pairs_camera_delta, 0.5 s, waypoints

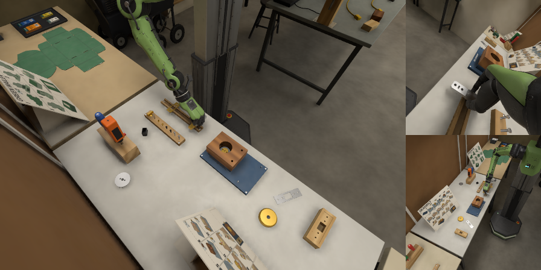R -28 -59 952, -1 55 83, 72 58 -38, 10, tips 16 29 124, 16 63 125, 7 45 63, -10 43 56. Base. Camera 806, 1 -54 -84

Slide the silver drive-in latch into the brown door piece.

position x=+16 y=+6 z=-35 rotation rx=+1.2 ry=+1.5 rz=+2.5 grip=-10 thumb thumb_x=+2 thumb_y=+19 thumb_z=-6 index index_x=+3 index_y=-17 index_z=-6 middle middle_x=+0 middle_y=+0 middle_z=+0 ring ring_x=+0 ring_y=+0 ring_z=+0
